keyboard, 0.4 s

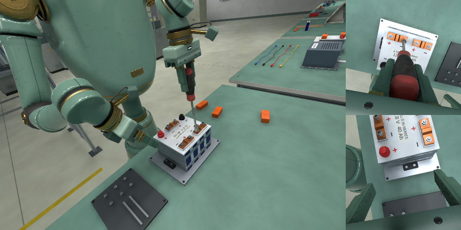R -137 304 346, 34 86 37, 73 0 -68, 94. L 17 200 441, 6 100 -6, -64 -1 -77, 29. Base. Camera 504, -9 57 82, 99 15 0

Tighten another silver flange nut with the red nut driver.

L> d2 r1 w2 i2 e27 l1 x10
